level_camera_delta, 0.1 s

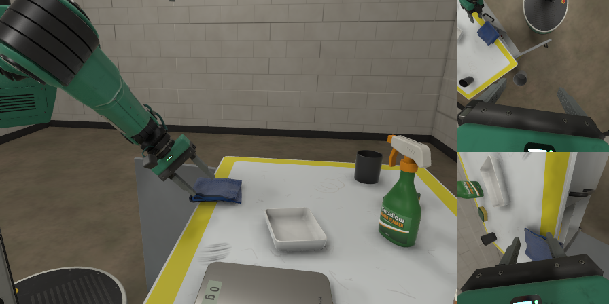R -71 347 777, 68 73 5, -73 68 -6, 56. L -163 -137 1225, 0 100 0, -58 0 82, 110. Camera 763, 0 32 95, 100 0 0

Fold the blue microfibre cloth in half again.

R515496513499506518500 L500500500500500500500
